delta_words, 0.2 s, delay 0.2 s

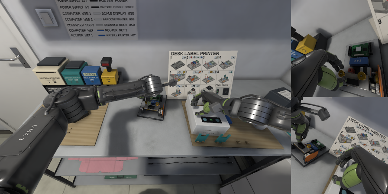R 229 411 357, -26 94 23, -8 -26 96, 29, tips 15 25 125, 23 69 125, 6 69 125, -10 40 66, -22 39 59. L 6 471 462, 0 100 3, 35 2 -94, 21, tips 17 -29 124, 23 -64 125, 6 -65 125, -10 -41 61, -21 -39 54. Base. Head 0 43. Camera 1382, 0 69 72, 100 0 0

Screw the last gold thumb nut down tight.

R right 1t500500500i500500500m500499500r500500500l500500500 L right 2 down 1 tipnear 1 ccw 43 tipleft 1 close 4t498495500i500503501m500504501r500501505l500500505 B500500500
